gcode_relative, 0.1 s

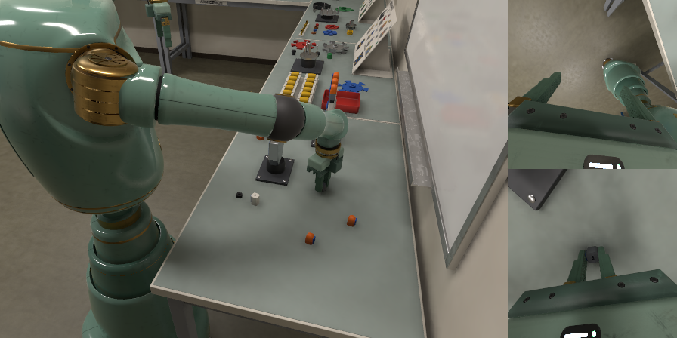R 571 -198 17, 1 0 -100, 93 36 1, 21. L 293 438 304, 0 0 -100, 0 -100 0, 110. Base. Camera 45 -850 711, 33 72 -61, 91 -42 0

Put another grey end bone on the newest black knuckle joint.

T1 G91 G1 X0.8 Y1.0 Z10.4 A0.0 B0.0 C0.0 S0.0
